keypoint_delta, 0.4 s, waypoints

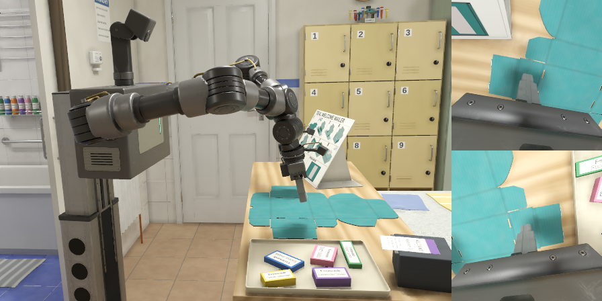R 217 382 1145, 21 98 -2, -10 0 -100, 0. L 253 384 1460, 21 98 -2, -10 0 -99, 0. Base. Camera 472, -1 20 98, 100 3 0

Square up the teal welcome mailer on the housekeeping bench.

R499570499499500500499500500 L499568503499500499499500499 B500500500
